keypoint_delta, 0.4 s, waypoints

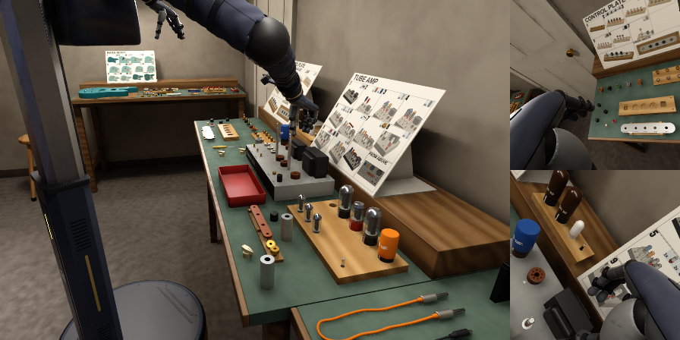R 155 295 1066, 0 100 1, 76 0 65, 45, tips 15 17 124, 24 77 125, 6 77 125, -10 41 66, -21 39 60. L -354 -4 1445, 0 100 0, -72 0 -69, 96, tips 15 12 123, 21 -106 124, 4 -106 125, -13 -107 122, -28 -104 102. Base. Camera 450, 0 38 92, 100 0 0

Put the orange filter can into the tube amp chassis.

R537503349485501517516501483t500499500i500500500m500500500r500500500l500500500 L500500500500500499500500499 B500500500
